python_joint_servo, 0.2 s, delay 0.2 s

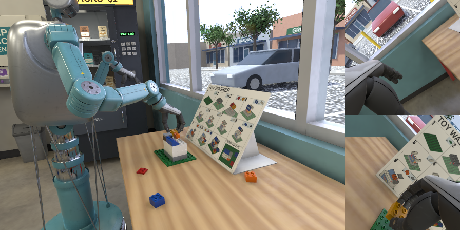R joints 6 51 -21 115 22 -62 43, 441 -335 87, 0 -1 -100, 100 -9 0, 26, tips 15 27 124, 22 67 125, 4 68 125. L joints 18 -7 -27 137 -19 -115 14, 396 104 243, 0 0 -100, -100 0 0, 96, tips 15 12 123, 21 -106 124, 4 -106 125. Torso joints 318. Base. Camera 24 -1159 385, 44 87 -24, 88 -47 -7
right.servo_j([0.113, 0.890, -0.360, 2.003, 0.386, -1.082, 0.746])
right.gripper.move(0.026)
right.move_thumb(0.015, 0.027, 0.124)
right.move_index(0.022, 0.067, 0.125)
right.move_middle(0.004, 0.068, 0.125)
left.servo_j([0.319, -0.118, -0.472, 2.392, -0.327, -2.013, 0.248])
left.gripper.move(0.096)
left.move_thumb(0.015, 0.012, 0.123)
left.move_index(0.021, -0.106, 0.124)
left.move_middle(0.004, -0.106, 0.125)
torso.move(0.318)
base.move(0.000, 0.000, 0.000)

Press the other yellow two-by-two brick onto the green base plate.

right.servo_j([0.095, 0.814, -0.405, 1.858, 0.307, -0.949, 0.718])
right.gripper.move(0.010)
right.move_thumb(0.018, 0.051, 0.116)
right.move_index(0.021, 0.051, 0.120)
right.move_middle(0.005, 0.059, 0.122)
left.servo_j([0.318, -0.118, -0.472, 2.392, -0.327, -2.012, 0.248])
